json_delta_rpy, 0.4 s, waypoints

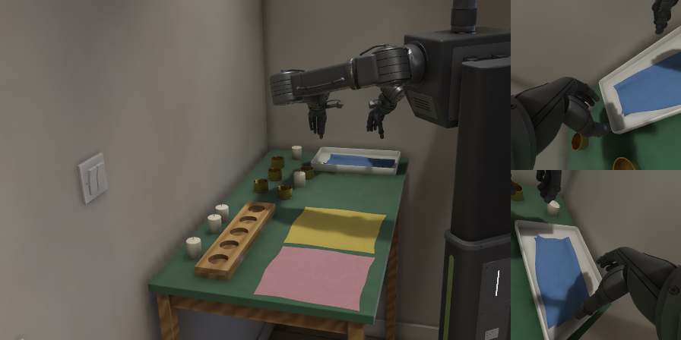R 500 -12 140, 0 0 -100, 100 -8 0, 81, tips 13 -10 103, 17 89 104, 4 89 105, -11 90 103, -23 85 87. L 578 167 141, -1 0 -100, -90 44 1, 43, tips 12 -12 104, 18 -68 106, 3 -67 106, -10 -67 102, -23 -69 92. Base. Camera -1224 1044 749, 89 -30 -35, -34 -94 -5

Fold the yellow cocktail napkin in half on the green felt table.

{"right": {"position": {"x": -2.7, "y": 1.5, "z": 1.5}, "rotation": {"roll": -0.1, "pitch": -0.2, "yaw": 0.0}, "thumb": {"thumb_x": -0.2, "thumb_y": -0.1, "thumb_z": 0.1}, "index": {"index_x": 0.0, "index_y": 0.3, "index_z": 0.6}, "middle": {"middle_x": 0.1, "middle_y": 0.2, "middle_z": 0.0}, "ring": {"ring_x": 0.1, "ring_y": 0.2, "ring_z": -0.1}, "little": {"little_x": -0.6, "little_y": 2.8, "little_z": -1.8}}, "left": {"position": {"x": -2.8, "y": 1.7, "z": 1.5}, "rotation": {"roll": -0.1, "pitch": -0.2, "yaw": 0.0}, "thumb": {"thumb_x": 0.1, "thumb_y": 0.2, "thumb_z": 0.0}, "index": {"index_x": 0.0, "index_y": -0.1, "index_z": 0.0}, "middle": {"middle_x": 0.0, "middle_y": -0.8, "middle_z": 0.0}, "ring": {"ring_x": 0.0, "ring_y": -0.2, "ring_z": 0.0}, "little": {"little_x": 0.1, "little_y": -0.2, "little_z": 0.0}}, "base": {"forward": -40.0, "left": -2.2, "turn_left": 8.7}}
